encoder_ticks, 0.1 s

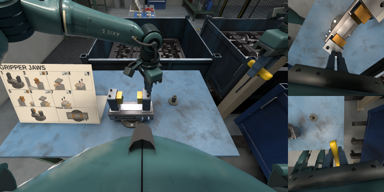R joints 101 73 -80 109 -80 108 -151, 393 -358 331, 0 0 -100, 17 -99 0, 16. L joints 108 7 -113 89 -71 70 11, 442 -22 207, 1 0 -100, 90 45 0, 8. Torso joints 405. Base. Head -1 51. Camera 106 -1 567, 63 -1 -77, -1 -100 0
3198,2876,1133,3294,1138,3276,326,16,3280,2126,757,3057,1246,2846,2174,8,405,0,0,2048,2041,2625

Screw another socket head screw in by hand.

3201,2875,1134,3293,1140,3279,327,0,3260,2139,784,3062,1221,2869,1836,0,403,0,0,2048,2041,2624
